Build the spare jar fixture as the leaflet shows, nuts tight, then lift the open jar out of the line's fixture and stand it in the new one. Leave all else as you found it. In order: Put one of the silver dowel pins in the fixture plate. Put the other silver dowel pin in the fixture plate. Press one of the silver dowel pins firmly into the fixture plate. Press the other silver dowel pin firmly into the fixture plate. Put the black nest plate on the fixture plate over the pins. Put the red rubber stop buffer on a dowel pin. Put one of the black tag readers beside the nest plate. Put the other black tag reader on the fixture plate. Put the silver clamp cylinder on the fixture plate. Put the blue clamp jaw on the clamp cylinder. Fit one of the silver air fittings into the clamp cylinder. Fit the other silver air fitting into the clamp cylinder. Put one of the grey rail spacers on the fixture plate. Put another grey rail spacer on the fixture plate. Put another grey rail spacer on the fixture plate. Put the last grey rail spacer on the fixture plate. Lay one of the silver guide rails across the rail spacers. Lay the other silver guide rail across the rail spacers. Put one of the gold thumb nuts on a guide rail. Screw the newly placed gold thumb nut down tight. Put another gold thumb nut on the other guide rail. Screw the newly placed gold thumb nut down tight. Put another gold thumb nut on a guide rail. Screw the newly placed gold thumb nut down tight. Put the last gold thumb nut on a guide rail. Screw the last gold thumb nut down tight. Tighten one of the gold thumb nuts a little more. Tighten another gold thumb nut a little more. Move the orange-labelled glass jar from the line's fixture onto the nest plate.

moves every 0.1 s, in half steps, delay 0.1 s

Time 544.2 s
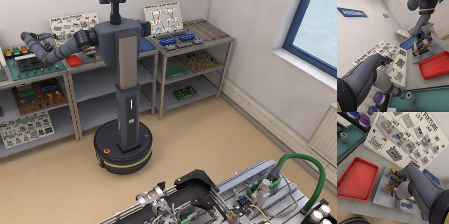C541 R348789761500600500459500591008t507531624i522563626m507545569r490542562l479541555e422732788 L287775760533586538444550434096t515512623i521394624m504394625r487393622l472396602e310760675

Rt510509497i495491497
Rt508510497
Rt503498500i498502500
Rt501495500i499505500
Rt499495500i500504500
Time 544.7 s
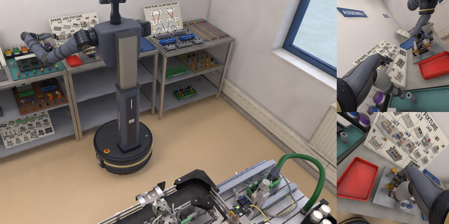C541 R348789761500600500459500591014t514527624i515567626m507545569r490542562l479541555e422732788 L287775760533586538444550434096t515512623i521394624m504394625r487393622l472396602e310760675

Rt494498500i505502500
Rt489502500i511498500
Rt485507500i514494500
Rt489508500i511492500
Rt496509500i504492499
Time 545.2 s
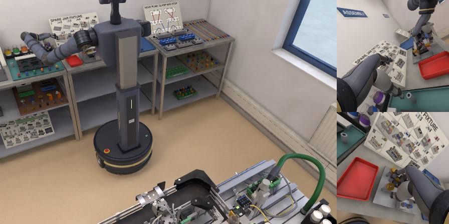C541 R348789761500600500459500591010t499530625i530564626m507545569r490542562l479541555e422732788 L287775760533586538444550434096t515512623i521394624m504394625r487393622l472396602e310760675

Rt504510499i497491498
Rt508511499i494490497
Rt509506500
Ri496493498
Rt509505499i496494498
Rt509505499i494494498
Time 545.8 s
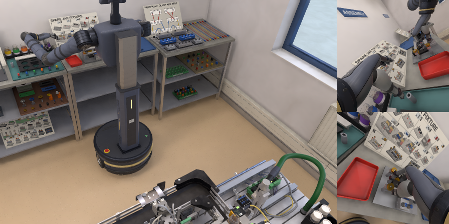C541 R348789761500600500459500591002t502535625i528560625m507545569r490542562l479541555e422732788 L287775760533586538444550434096t515512623i521394624m504394625r487393622l472396602e310760675

Rt510505498i493494497
Rt511505498i493494497
Rt511507497i494493497
Rt511508497i495492497
hold
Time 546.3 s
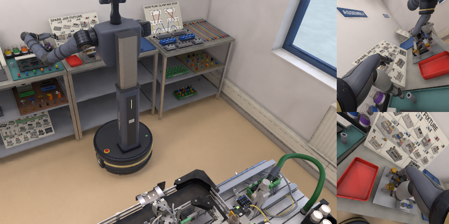C541 R348789761500600500459500591010t509530624i519564625m507545569r490542562l479541555e422732788 L287775760533586538444550434096t515512623i521394624m504394625r487393622l472396602e310760675

Rt504499500i497500500
Rt502496500i499503500
Rt501495500i500504500
Rt497497500i503503500
Rt491500500i509500500
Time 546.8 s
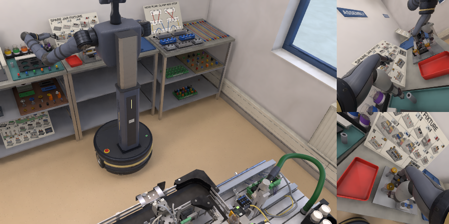C541 R348789761500600500459500591016t514526624i516568625m507545569r490542562l479541555e422732788 L287775760533586538444550434096t515512623i521394624m504394625r487393622l472396602e310760675

Rt486505500i513496500
Rt486508500i513493500
Rt493509500i507492500
Rt501510500i500491499
Rt507511499i494489498
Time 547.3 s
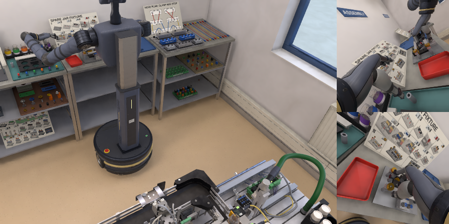C541 R348789761500600500459500591006t498533625i531561626m507545569r490542562l479541555e422732788 L287775760533586538444550434096t515512623i521394624m504394625r487393622l472396602e310760675

Rt508509499i494490497
Rt508505500i495493498
Rt509505499
Rt510504499i495494497
Rt511505498i494494497
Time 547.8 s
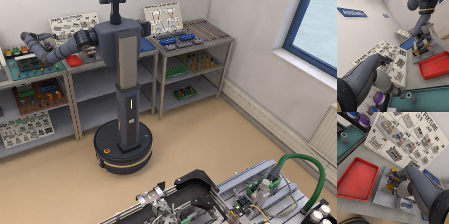C541 R348789761500600500459500591002t502535624i527559626m507545569r490542562l479541555e422732788 L287775760533586538444550434096t515512623i521394624m504394625r487393622l472396602e310760675

Rt511505498i493494497
Rt511506498i493493497
Rt511508498i494492497
Rt510509498i495491497
Rt509510497
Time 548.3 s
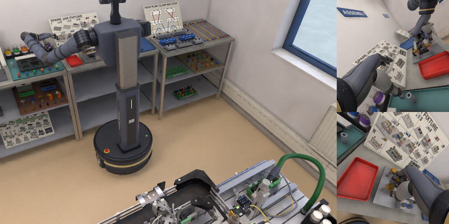C541 R348789761500600500459500591010t509530624i518564626m507545569r490542562l479541555e422732788 L287775760533586538444550434096t515512623i521394624m504394625r487393622l472396602e310760675

Rt505498500i498502500
Rt503495500i499505500
Rt501496500i501505500
R500500500t494498500i507502500
Rt488503500i512497500
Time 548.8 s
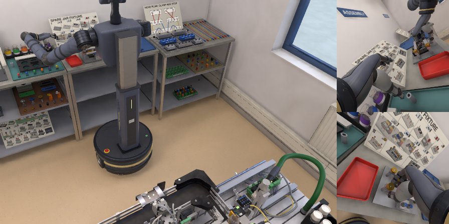C541 R348789761500600500459500591017t513525624i516569626m507545569r490542562l479541555e422732788 L287775760533586538444550434096t515512623i521394624m504394625r487393622l472396602e310760675

Rt485507500i514493500
Rt490508500i510492500
Rt498509499i503492499
Rt505510499i496490498
Rt508511499i493490497
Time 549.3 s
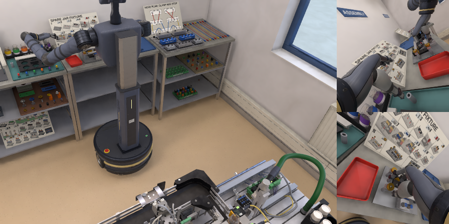C541 R348789761500600500459500591003t499534624i530560625m507545569r490542562l479541555e422732788 L287775760533586538444550434096t515512623i521394624m504394625r487393622l472396602e310760675

Rt509506500i495493498
Rt509505500i496494498
Ri496494498
Rt510505499i494494498
Rt511505498i493494497
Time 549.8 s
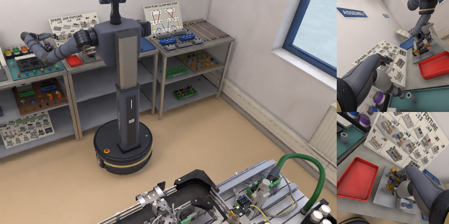C541 R348789761500600500459500591003t502535624i527560626m507545569r490542562l479541555e422732788 L287775760533586538444550434096t515512623i521394624m504394625r487393622l472396602e310760675

Rt512505498i493494497
Rt513506498i494493497
Rt513507498i495492497
hold
Rt507498500i496502500
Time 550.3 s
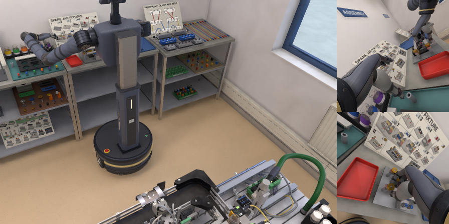C541 R348789762501600500459500591009t508530624i517563625m507545569r490542562l479541555e422732789 L287775760533586538444550434096t515512623i521394624m504394625r487393622l472396602e310760675

Rt505495500i498505500
Rt504494500i499506500
Rt498497500i504503500
Rt490501500i510499500
Rt486506500i514495500
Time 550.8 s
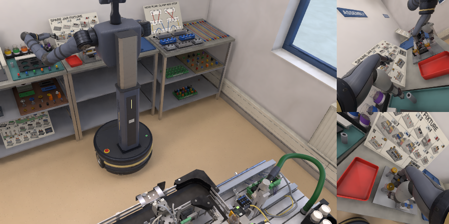C541 R348789761500600500459500591017t512525624i517569625m507545569r490542562l479541555e422732788 L287775760533586538444550434096t515512623i521394624m504394625r487393622l472396602e310760675

Rt487508500i512493500
Rt495509500i506492499
Rt503510500i499491499
Rt508511500i494489498
Rt509506500
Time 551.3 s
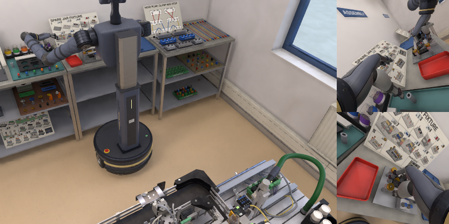C541 R348789761500600500459500591002t500535624i530559625m507545569r490542562l479541555e422732788 L287775760533586538444550434096t515512623i521394624m504394625r487393622l472396602e310760675

Ri495493498
Rt509505499i495494497
Rt510505499i495494497
Rt511505499i494494497
Rt512505498i494494497
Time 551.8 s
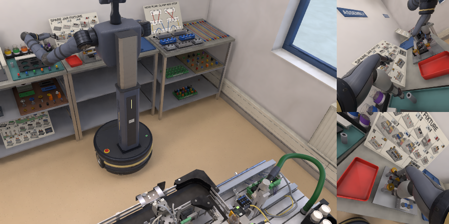C541 R348789761500600500459500591003t502534624i525561625m507545569r490542562l479541555e422732789 L287775760533586538444550434096t515512623i521394624m504394625r487393622l472396602e310760675

Rt513505498i493493497
Rt514506498i494493497
hold
Rt509508498i498491498
Rt507504499i499495499
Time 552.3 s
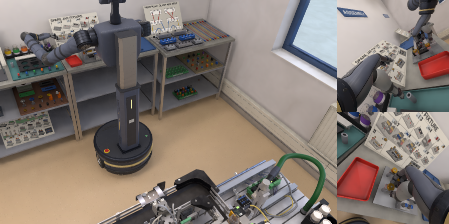C541 R348789762501600500459500591009t509530624i517564625m507545569r490542562l479541555e422732789 L287775760533586538444550434096t515512623i521394624m504394625r487393622l472396602e310760675

Rt505497500i499502500
Rt505494501i499505500
hold
Rt502497500
hold
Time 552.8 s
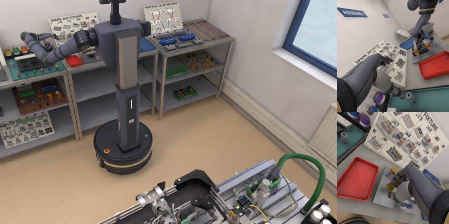C541 R348789761500600500459500591017t514525625i515569626m507545569r490542562l479541555e422732788 L287775760533586538444550434096t515512623i521394624m504394625r487393622l472396602e310760675

hold
hold
Rm500499504r500500502l500499501
Rl500500502
Rt501499500i500501500r500500502l500500502
Rt501498501i500502500l500500502
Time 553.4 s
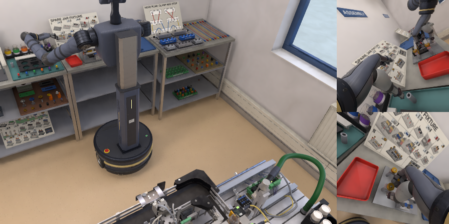C541 R348789761500600500459500591018t515524624i515570626m507544573r490542564l479540557e422732788 L287775760533586538444550434096t515512623i521394624m504394625r487393622l472396602e310760675

R500502500m499499501r500499501
Rt500499500
Rr500499501l500499501
Rr500499501
R502502501
hold
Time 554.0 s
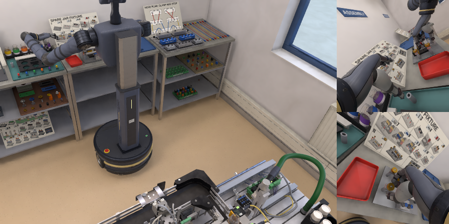C541 R348790761500600500459500591020t515523624i515571626m506543574r490540566l478539559e422733788 L287775760533586538444550434096t515512623i521394624m504394625r487393622l472396602e310760675

R502502501
R503502500
hold
R500502500
hold
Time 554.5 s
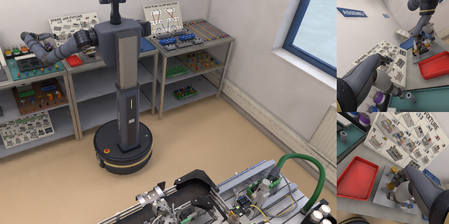C541 R348790762500600500459500591020t515523624i515571626m506543574r490540566l478539559e422733789 L287775760533586538444550434096t515512623i521394624m504394625r487393622l472396602e310760675

hold
hold
R501500498
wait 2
R500498500
hold
R500496500
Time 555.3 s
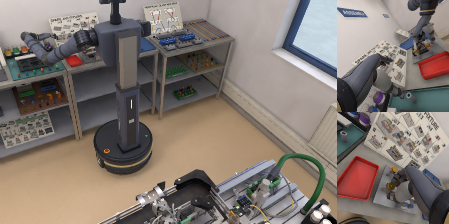C541 R348790761500600500459500591020t515523624i515571626m506543574r490540566l478539559e422733788 L287775760533586538444550434096t515512623i521394624m504394625r487393622l472396602e310760675

R502494501
R502494501
R500496500
hold
hold
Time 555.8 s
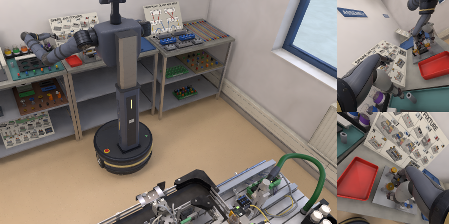C541 R348789761500600500459500591020t515523624i515571626m506543574r490540566l478539559e422732789 L287775760533586538444550434096t515512623i521394624m504394625r487393622l472396602e310760675

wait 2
Rt500504500i500495500
Ri500494500
Rt500504500i500494500
Rt500504500i500494500
Rt500504500i500498499
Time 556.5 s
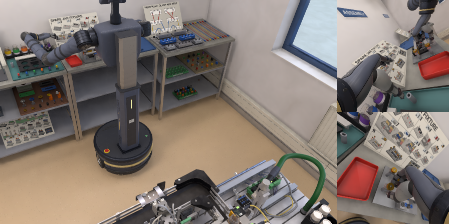C541 R348789761500600500459500591013t515527624i515566626m506543574r490540566l478539559e422732789 L287775760533586538444550434096t515512623i521394624m504394625r487393622l472396602e310760675

Rt500504500i500499499
Rt500501500i500495499
Rt500506498i501490498m500500499r500500499l500500499
Rt501510497i502485496m500500497r500500497l501500497
Rt501512497i502484496
Rm500500497r500500497
Rm500500497r500500497l501501498
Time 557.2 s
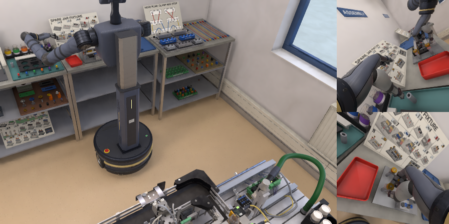C541 R348789762500600500459500591010t516529624i515564626m506543571r490540563l479539557e422732789 L287775760533586538444550434096t515512623i521394624m504394625r487393622l472396602e310760675

Rm500500497l500501498
Rm500500497r500500497l500500498
Rm500500497r500501497l500500498
R500500500
Rm500500497r500501497l500501498
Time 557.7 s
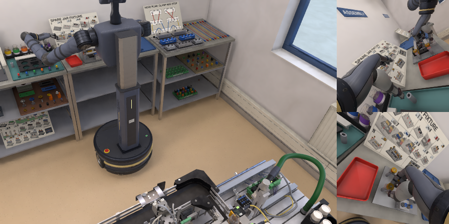C541 R348789762500600500459500591010t515529624i515564626m506544566r490541559l479540553e422732789 L287775760533586538444550434096t515512623i521394624m504394625r487393622l472396602e310760675

hold
hold
Rm500501498r500501499l500501499
hold
hold
Rr500501499
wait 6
R501500498500508500500
